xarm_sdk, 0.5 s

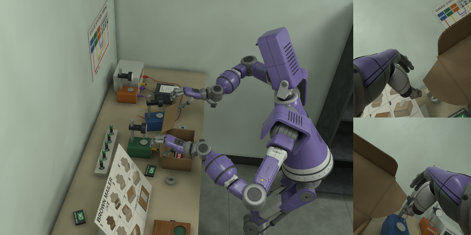R 603 -74 209, 71 28 -65, 60 23 76, 57, tips 15 11 125, 21 82 126, 4 83 126, -13 82 122. L 582 297 213, 71 -1 -71, -71 1 -71, 60, tips 15 -10 125, 21 -84 125, 4 -84 125, -12 -85 121. Base. Camera 217 1538 1425, 18 -76 -62, -96 -27 5
right.set_servo_cartesian([603.1, -73.6, 209.0, 130.4, -0.2, 111.3])
right.set_gripper_position(501)
right.move_thumb(15.2, 10.9, 124.6)
right.move_index(21.3, 82.3, 125.5)
right.move_middle(3.7, 82.6, 125.6)
right.move_ring(-12.7, 82.5, 121.6)
left.set_servo_cartesian([581.9, 297.3, 213.2, -134.9, 0.0, -90.9])
left.set_gripper_position(528)
left.move_thumb(15.3, -9.7, 124.6)
left.move_index(21.3, -84.2, 125.3)
left.move_middle(4.0, -84.3, 125.1)
left.move_ring(-12.2, -84.6, 121.3)
base.move(0.0, 0.0, 0.0)

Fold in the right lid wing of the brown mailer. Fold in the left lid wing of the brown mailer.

right.set_servo_cartesian([669.1, -69.5, 198.3, 122.0, -0.1, 113.0])
right.set_gripper_position(503)
right.move_thumb(15.2, 11.0, 124.6)
right.move_index(21.3, 82.4, 125.5)
right.move_middle(3.7, 82.7, 125.7)
right.move_ring(-12.6, 82.6, 121.6)
left.set_servo_cartesian([602.3, 295.3, 188.3, -134.9, 0.0, -90.9])
left.move_thumb(15.4, -9.5, 124.6)
left.move_index(21.3, -84.3, 125.3)
left.move_middle(4.1, -84.4, 125.1)
left.move_ring(-12.2, -84.7, 121.3)
base.move(0.1, 0.0, 0.0)
